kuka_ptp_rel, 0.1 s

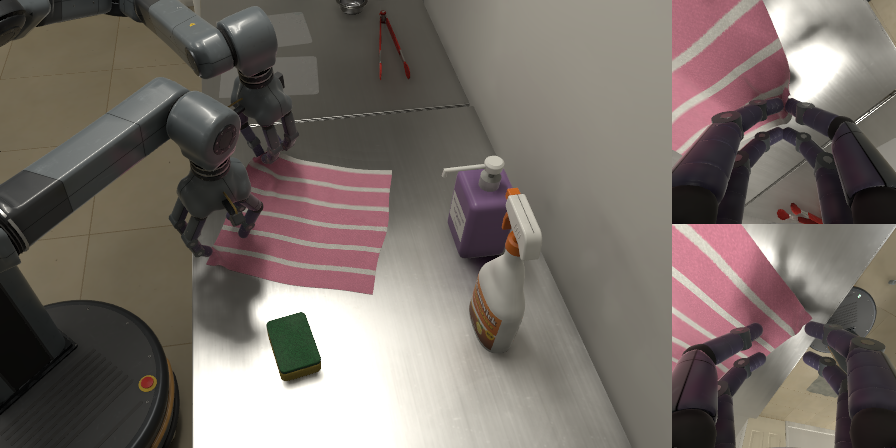R joints 82 -10 -91 82 90 -86 -159, 454 300 953, -13 4 -99, -32 -95 0, 52, tips 22 -35 176, 22 36 176, -22 35 176, -22 -35 176. L joints -45 59 43 135 65 -104 13, 391 513 961, -2 11 -99, -99 13 3, 0, tips 22 9 177, 22 -10 177, -22 -8 177, -22 6 177. Torso joints 672. Camera 1036 -144 1791, -39 52 -76, 80 59 0

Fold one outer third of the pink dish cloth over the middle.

R: PTP_REL {A1 -0.43, A2 0.01, A3 -0.40, A4 -0.08, A5 -0.37, A6 0.38, A7 -0.06}
R: GRIP(52.8)
L: GRIP(0.5)
